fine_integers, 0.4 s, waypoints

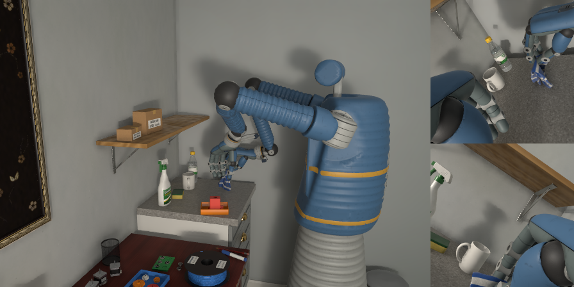R 632 -384 996, 57 0 -82, 82 0 57, 0, tips 27 65 196, 37 88 200, 8 84 198, -22 82 194. L 569 -79 1066, 0 0 -100, -77 64 0, 41, tips 27 -41 198, 37 -108 199, 7 -108 199, -22 -109 194. Camera 128 1709 1637, 26 -94 -21, -96 -27 0
63185,-38395,99639,18743,18798,5815,0,2653,6543,19571,3745,8823,19981,756,8405,19828,-2217,8205,19353,56898,-7898,106594,-13317,28453,67,4072,2662,-4124,19778,3654,-10810,19934,744,-10762,19949,-2202,-10885,19379

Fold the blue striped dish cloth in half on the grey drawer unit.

62929,-38456,99520,18761,18808,5794,0,2956,8352,18861,3609,7433,19443,795,7877,19586,-2218,8202,19356,56900,-7885,106592,-13318,28453,70,4051,2668,-4198,19770,3651,-10811,19931,747,-10764,19945,-2217,-10905,19382
